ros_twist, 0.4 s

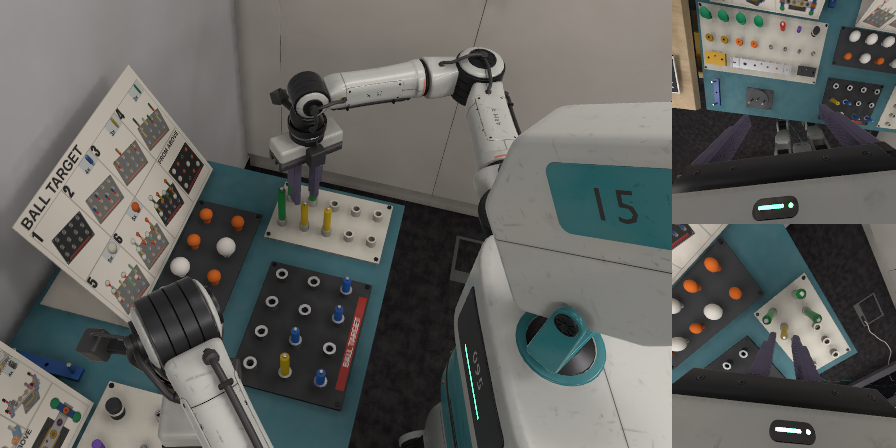R 351 -499 970, 1 0 -100, -87 -48 -1, 30. L 470 59 1216, 0 0 -100, 0 -100 0, 128. Camera 374 313 1949, -7 -60 -80, -100 4 6

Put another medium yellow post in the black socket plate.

right_twist: {linear: {x: 0.001, y: 0.000, z: -0.012}, angular: {x: 0.00, y: 0.00, z: 0.00}}
right_gripper: {position: 0.030}
left_twist: {linear: {x: 0.000, y: 0.000, z: 0.000}, angular: {x: 0.00, y: 0.00, z: 0.00}}
left_gripper: {position: 0.128}
